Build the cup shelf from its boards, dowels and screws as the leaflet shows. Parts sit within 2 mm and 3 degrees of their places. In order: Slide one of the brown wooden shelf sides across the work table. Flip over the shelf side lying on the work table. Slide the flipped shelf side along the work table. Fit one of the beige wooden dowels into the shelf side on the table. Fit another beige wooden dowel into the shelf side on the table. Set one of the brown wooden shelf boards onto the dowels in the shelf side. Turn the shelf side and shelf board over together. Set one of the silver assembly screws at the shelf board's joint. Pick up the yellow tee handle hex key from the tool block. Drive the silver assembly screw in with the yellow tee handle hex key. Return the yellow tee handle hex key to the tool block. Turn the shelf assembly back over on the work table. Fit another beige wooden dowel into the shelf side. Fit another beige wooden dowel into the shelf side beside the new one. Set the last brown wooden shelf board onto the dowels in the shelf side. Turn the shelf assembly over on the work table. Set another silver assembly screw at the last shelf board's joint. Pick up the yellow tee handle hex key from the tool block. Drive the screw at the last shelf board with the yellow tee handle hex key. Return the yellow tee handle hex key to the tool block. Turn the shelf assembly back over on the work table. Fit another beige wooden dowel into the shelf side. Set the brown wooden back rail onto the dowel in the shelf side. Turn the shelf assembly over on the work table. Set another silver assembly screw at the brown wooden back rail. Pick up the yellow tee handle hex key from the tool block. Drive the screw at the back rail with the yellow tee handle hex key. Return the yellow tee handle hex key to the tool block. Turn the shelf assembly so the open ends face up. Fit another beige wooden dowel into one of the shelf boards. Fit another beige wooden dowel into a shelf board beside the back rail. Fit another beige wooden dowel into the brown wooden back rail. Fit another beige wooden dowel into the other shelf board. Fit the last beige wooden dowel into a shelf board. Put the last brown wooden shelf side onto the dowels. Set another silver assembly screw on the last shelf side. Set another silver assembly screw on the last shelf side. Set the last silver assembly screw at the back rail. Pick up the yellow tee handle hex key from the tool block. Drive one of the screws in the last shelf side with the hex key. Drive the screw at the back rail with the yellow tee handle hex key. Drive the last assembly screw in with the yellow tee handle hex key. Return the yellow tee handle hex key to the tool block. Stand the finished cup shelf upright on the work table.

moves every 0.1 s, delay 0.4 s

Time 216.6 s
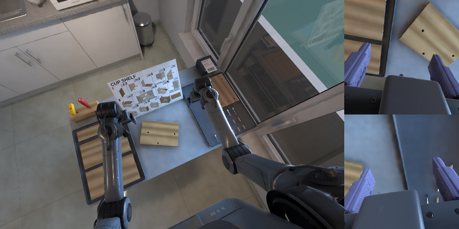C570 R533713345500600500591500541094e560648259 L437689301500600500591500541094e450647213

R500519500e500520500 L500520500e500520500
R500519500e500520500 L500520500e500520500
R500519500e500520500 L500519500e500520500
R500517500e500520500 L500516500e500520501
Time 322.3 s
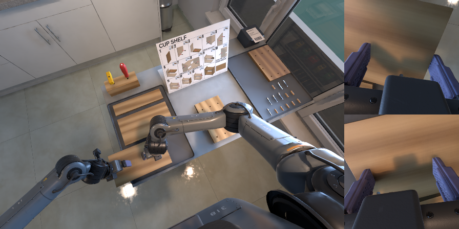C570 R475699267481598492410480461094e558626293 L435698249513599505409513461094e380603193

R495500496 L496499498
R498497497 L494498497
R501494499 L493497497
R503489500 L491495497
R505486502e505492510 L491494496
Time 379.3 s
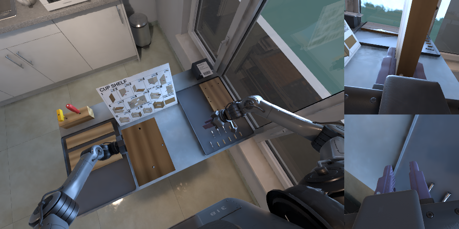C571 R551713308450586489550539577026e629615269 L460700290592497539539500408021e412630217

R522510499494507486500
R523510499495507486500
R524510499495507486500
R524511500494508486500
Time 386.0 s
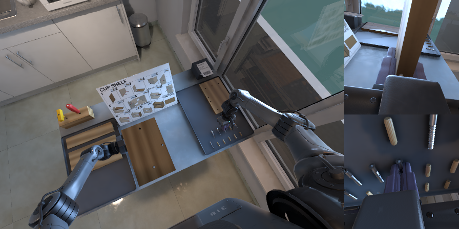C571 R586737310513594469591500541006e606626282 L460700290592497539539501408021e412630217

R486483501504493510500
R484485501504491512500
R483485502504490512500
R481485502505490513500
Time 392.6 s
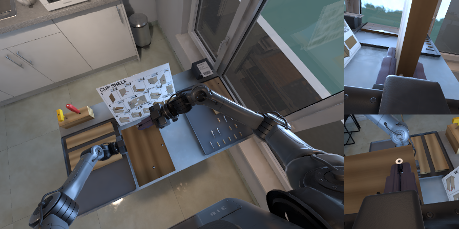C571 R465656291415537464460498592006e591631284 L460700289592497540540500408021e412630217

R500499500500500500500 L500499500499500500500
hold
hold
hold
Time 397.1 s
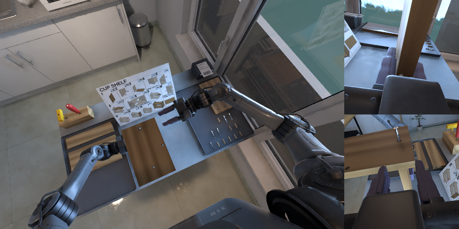C571 R489662302410518461460498592043e606627280 L460700289592497540540501408021e412630217

R474527489498500502500
R470519487499500501500
R472512487
R475507489
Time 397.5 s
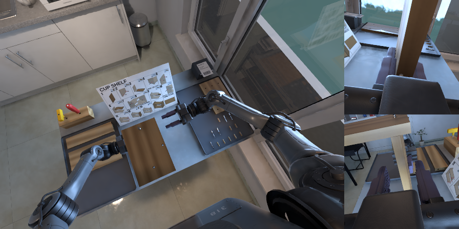C571 R490679302408503460460498592043e596631283 L460700289592497540540501408021e412630217

R477503491
R478500491
R480500490
R485500493
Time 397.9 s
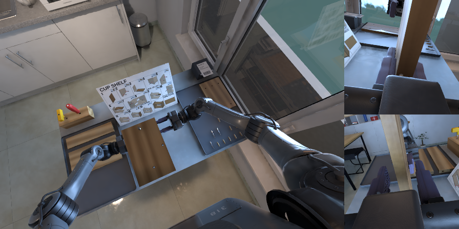C571 R478687297409499460460499591043e582634283 L460700289592497540540501408021e412630217

R491499496
hold
R499500500
hold
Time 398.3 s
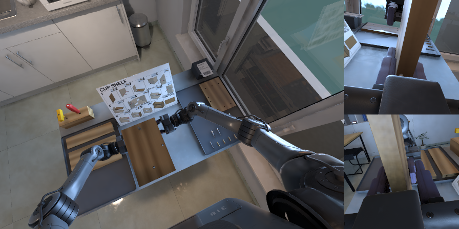C571 R468688292408500460460499592043e576636281 L460700289592497540540501408021e412630217

hold
R500500500500500500460
R500500500500500500460
R500500501500500500460
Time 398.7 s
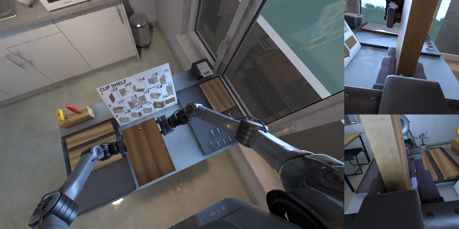C571 R466688291408500460460499592043e575637280 L460700289592497540540501408021e412630217

hold
hold
R500500500500500500469
hold
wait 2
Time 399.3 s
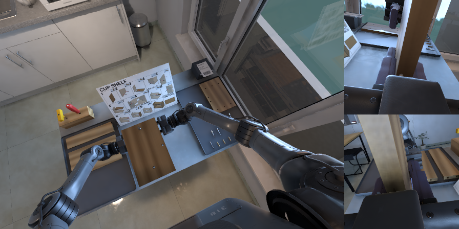C571 R466688291408500460460499592024e575637281 L460700289592497540540501408021e412630217

hold
hold
hold
L500500500500500500527
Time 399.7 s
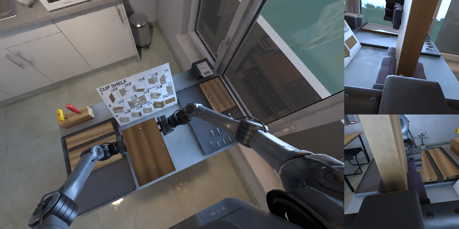C571 R466688291408500460460499592020e575637281 L460700289592497540540501408021e412630216

hold
hold
hold
hold
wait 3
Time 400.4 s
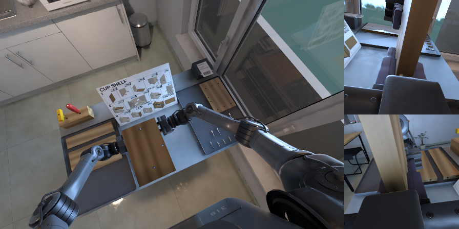C571 R466688291408500460460498592020e575637280 L460700289592497540540501408021e412630216

hold
hold
L499500500
L497500499
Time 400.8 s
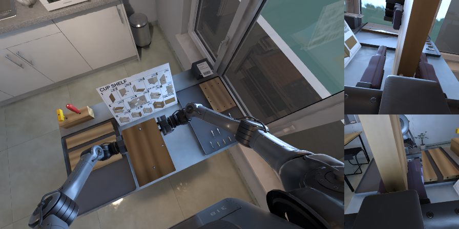C571 R466688291408500460460498592020e575637280 L460700289592497540540501408048e412630216

L491498496
L482495492
L474493489
L468492486
L466492485499500500500
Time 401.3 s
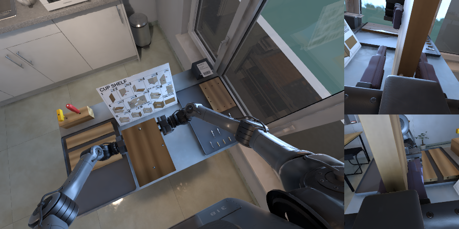C571 R466688291408500460460498592020e575637281 L460700289592497540540501408048e412630216

L466492487498499500500
L469493491495497501500
L474495496492494503500
L479497501490492504500
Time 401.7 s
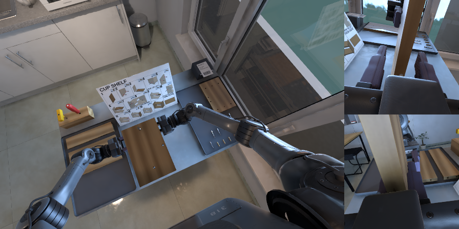C571 R466688291408500460460498592020e575637281 L449697284592497540540501408048e405627213

L483497503488492504500
L484497504487491505500
L482498505487491505500
L481499504487491505500
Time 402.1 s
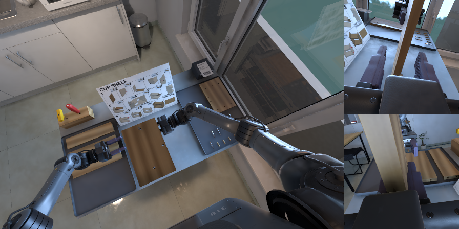C571 R466688291408500460460498591020e575637281 L435695280589503545545495411048e398623206

R499500500 L481499506487490505500
L482499505487490505500
L483498504488491505500
L483497503488491505500
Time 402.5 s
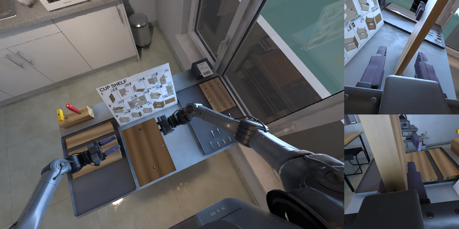C571 R466688291408500460460498592020e575637281 L428694282582518554557482420048e394622193

L483498503487490505500
L483499503487490505500
L483499503488491505500
L483499504488491504500
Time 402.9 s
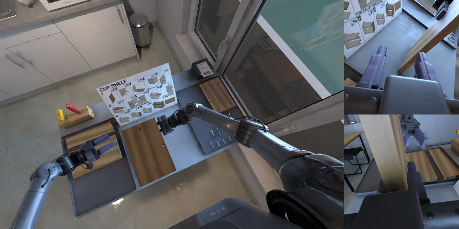C571 R466688291408500460460498592020e575637281 L420693284572536560569472434048e392620184

L483501504487491505500
L482503505487491505500
L481504505487490505500
L482504505487491505500
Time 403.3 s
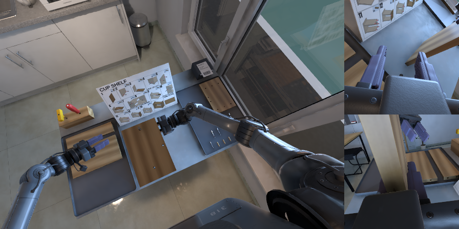C571 R466688291408500460460498591020e575637281 L412692285559553561580466451048e390618179

L483503505487491505500
L482504505487491505500
L481505504486491505500
L480504504486491505500
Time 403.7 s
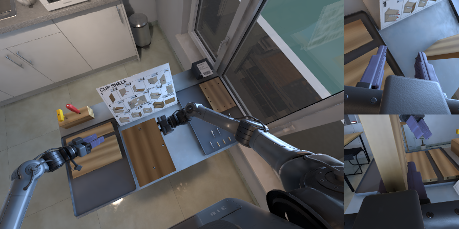C571 R466688291408500460460498591020e575637281 L404694287546569556589464471048e389616181

L480504504487490505500
L481504504487490505500
L483504504487491505500
L483504504487491505500
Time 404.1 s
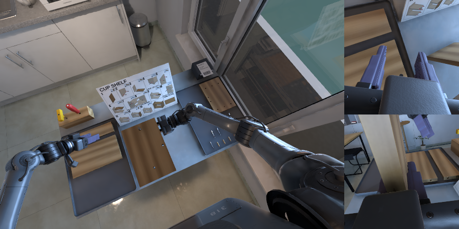C571 R466688291408500460460498592020e575637281 L396695289533582546594467491048e388615188

L482504503486491505500
L482503504486491506500
L482503504486491506500
L483503502487491505500
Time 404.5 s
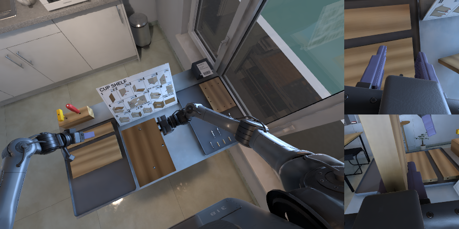C571 R466688291408500460460498592020e575637281 L387697291521592533596474511048e388614199

L484502502488491505500
L486502501490493504500
L491501501493495503500
L494501500496497502500
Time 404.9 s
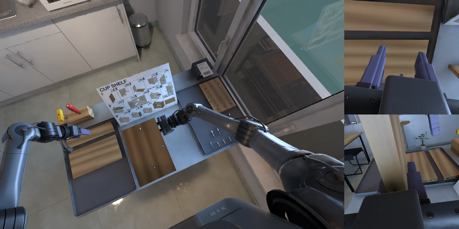C571 R466688291408500460460498592020e575637281 L379699292510598515595486529048e391611214

hold
hold
hold
R500500500
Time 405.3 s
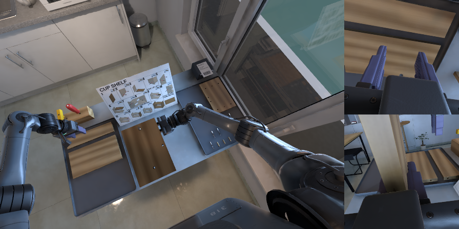C571 R466688291408500460460498592020e575637281 L374700293504600501591496540048e396607228

R501500500 B501501500
R502500499 B502501500
R502500498 B503501500
R503500498 B504502500
R505500497 B505503500
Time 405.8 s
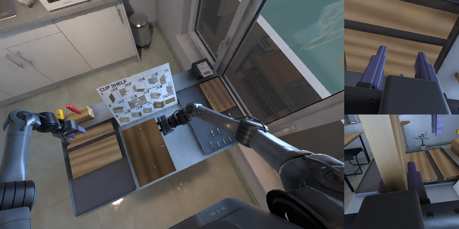C571 R466688291408500460460498592020e575637281 L373700293503600500591498541048e396606229

R506500497 B506504500
R506500496 B507504500
R507500495 B508505500
R508500494 B509505500
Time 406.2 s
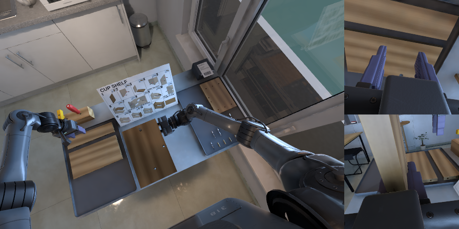C571 R466690288408500460460498592020e576639277 L372701291503600500591498541048e395608227

R508500494 B509505500
R509500494 B510506500
R510500493 B511507500
R510500492 B512507500
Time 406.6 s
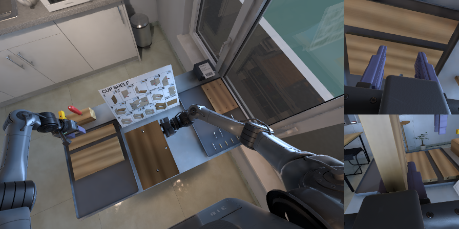C571 R469689285409500460460498591020e579639276 L372701290503600500591498541048e396607226

R510500492 B512507500
R511500491 B513507500
R511500491 B513507500
R512500491 B514508500
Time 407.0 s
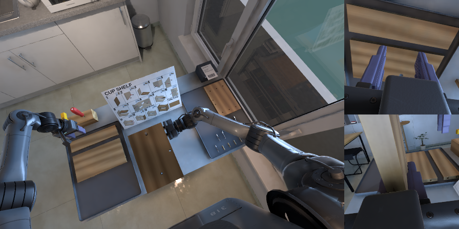C570 R474690285408500461461498592020e585640275 L373701293503600500591498541048e396608230

R512500491 B514508500
R512500491 B514508500
R513500491 B514508500
R513500490 B514509500
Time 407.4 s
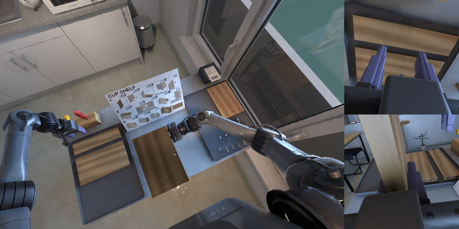C571 R478691277409500459459498591020e590641269 L372702288503600500591498542048e395609225

R513500491 B514509500
R512500491 B514508500
R512500490 B514508500
R512500490 B514508500
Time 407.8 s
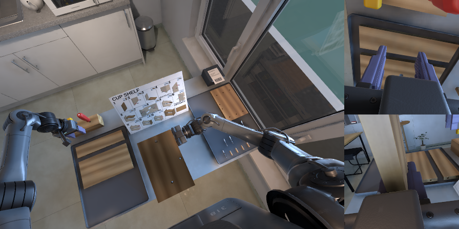C571 R483690275408500460460498592020e594639267 L370701291503600500591498541048e393608227

R511500491 B514508500
R511500492 B513507500
R510500492 B512507499
R510500492 B512507499
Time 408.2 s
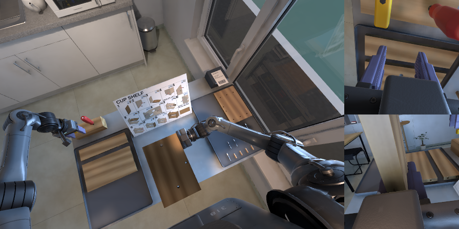C570 R490689274408500461461498592020e601638267 L372701296503600500591498540048e394607232

R510500492 B512507500
R509500493 B511506501
R508500494 B510506500
R508500494 B509506500
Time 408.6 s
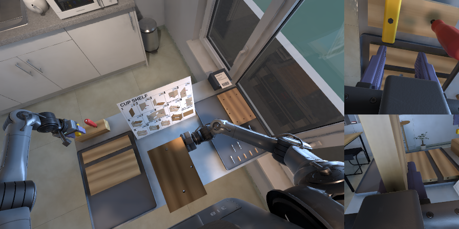C571 R497694264409500459459498591020e608641259 L373705288503600500591498541048e397612224

R507500494 B508505500
R506500495 B508504500
R505500496 B507504500
R504500497 B506503500
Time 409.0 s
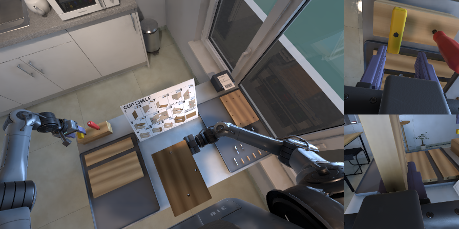C571 R496688263408500460460498592020e606633258 L368699291503600500591498541048e391606228

R503500497 B505503500
R503500497 B504502500
R502500498
B501501500
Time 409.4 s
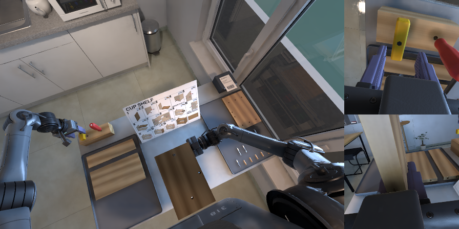C571 R504693259408500460460498592020e613637255 L373704290503600500591498541048e395611226

hold
hold
hold
hold
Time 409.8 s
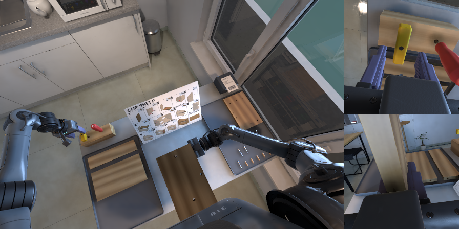C571 R507689260408500461461498592020e617633255 L375700293503600500592498539048e397607229

R500500500500500500500 L500505500
L501511501
L502518501499500500500
L501523500
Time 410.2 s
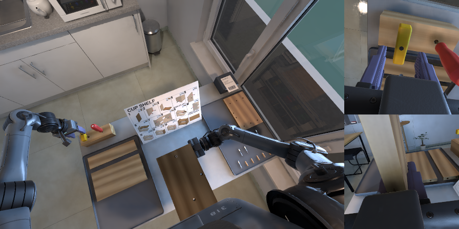C571 R508689260408500461461498592020e617632255 L375700293503600500592498539048e397607229

L500523500
L499521500500501501500
L499518502e521497523
L500516502
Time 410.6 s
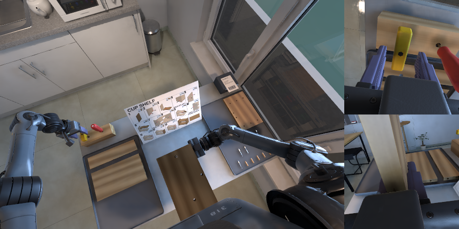C571 R508689260408500461461497592020e617632255 L376706293503600499592498539048e400607232

L502513500
L501509498
L499504500500500500500e498505494
hold
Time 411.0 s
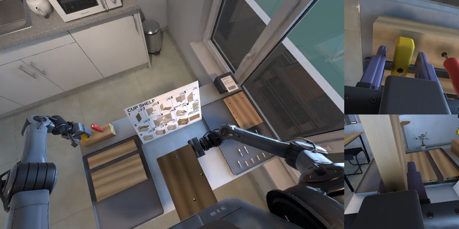C571 R508688260408500461461498592020e617632255 L376715294502600499592498539048e409607241

hold
hold
hold
L500500500500500500460
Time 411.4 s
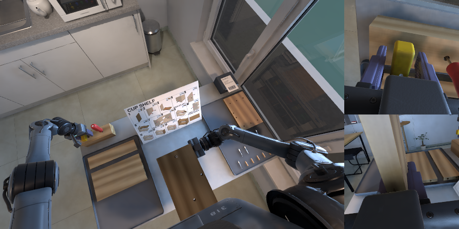C571 R508688260408500461461498592020e617632255 L376718293503600498592498539048e410608242

L500500500500500500460
L500500500500500500460
hold
hold
L500500500500500500464
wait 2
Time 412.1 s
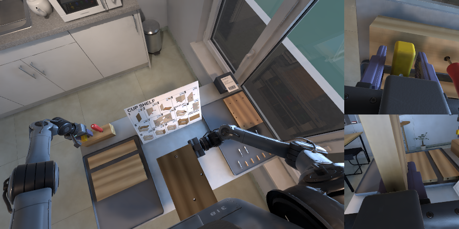C571 R508689260408499461461497592020e617632255 L376719293502600498592498539048e410608241

hold
hold
L499494502
L498488502e499494503
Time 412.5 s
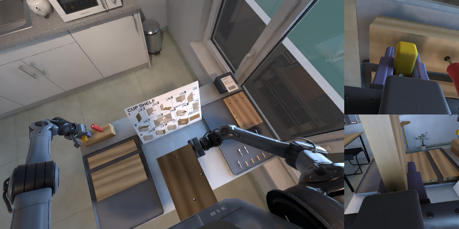C571 R508689260408499461461498592020e617632255 L376719293502600498592498539026e410609241

L497485504501500501500e498493503
L499486502501500500500e495494500
L501487498499500499500
L501487497
L501482498
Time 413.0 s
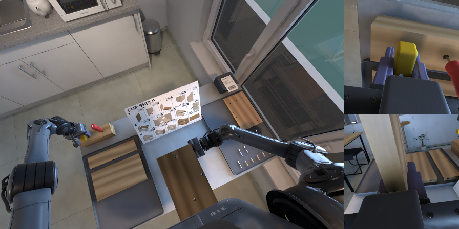C571 R508688260408499461461497592020e617632255 L376716293502600498592499539026e410607242

L500475499
L500473499
L501472498e483490487
L502467497
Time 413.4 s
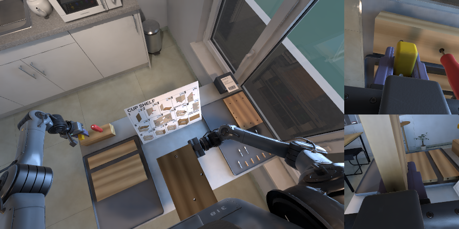C571 R508689260408499461461498592020e617633255 L376710294502600498592499539026e405606238

L502460496
L502465496e483484487
L502475497
L501486498e494490498
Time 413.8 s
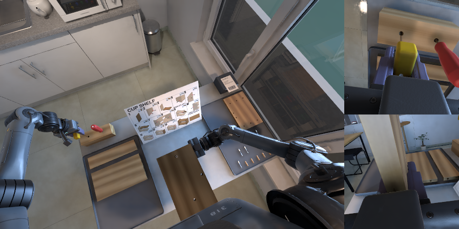C571 R508689260408499461461497592020e617632255 L376699293502600498592499539026e396603230

hold
hold
hold
hold
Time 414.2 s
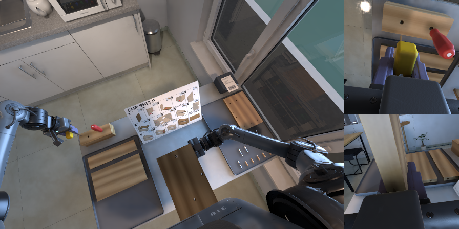C571 R508688260408499461461498592020e617632255 L377684291502600498592499539026e388597224

R499500501
R498500502 B499499500
R497500502 B498499500
R497500503 B497499500
R496500503 B496498500
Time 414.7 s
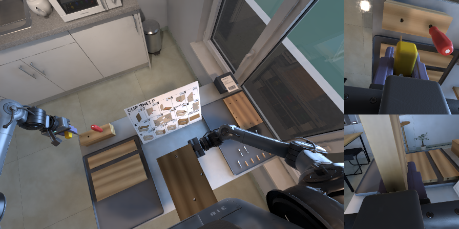C571 R508689260408499461461497592020e617632255 L377683291503600498592498539026e388596224

R495500504 B495497500
R494500504 B494497500
R494500505 B493497500
R493500506 B492497500
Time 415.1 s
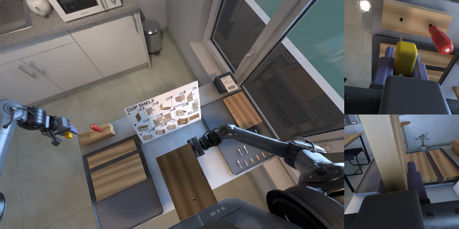C571 R507689260408499461461498592020e616633256 L377683291503600498592498539026e388596224

R492500507 B492496500
R492500507 B491495500
R491500507 B491495500
R491500508 B490495500
